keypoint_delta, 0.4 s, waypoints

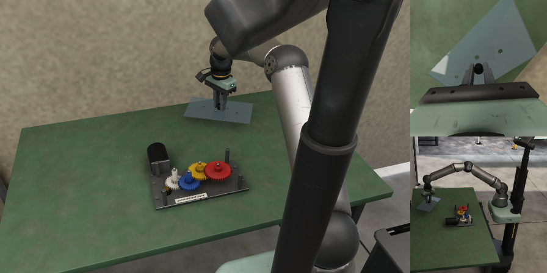R 52 680 1046, 0 100 0, -68 0 73, 21. Base. Camera 750, 0 62 79, 100 0 0

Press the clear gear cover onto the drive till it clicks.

R498451490480500513520500490
